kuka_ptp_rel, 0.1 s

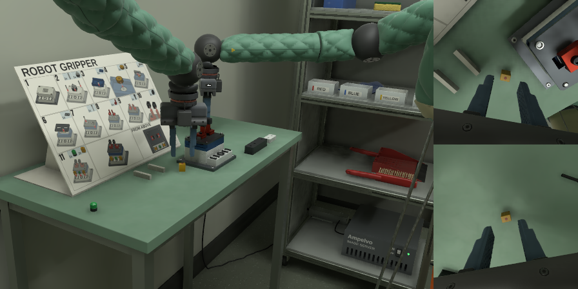R joints 66 13 -79 75 -114 88 2, 855 84 865, 0 0 -100, 84 -54 0, 36. L joints 85 60 -115 117 73 -66 32, 630 322 854, 0 0 -100, -49 -87 0, 35. Torso joints 775. Base. Camera -243 906 1224, 74 -59 -32, -61 -79 4

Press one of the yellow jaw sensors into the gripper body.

R: PTP_REL {A1 -0.19, A2 -0.05, A3 -0.06, A4 -0.22, A5 -0.14, A6 -0.26, A7 0.27}
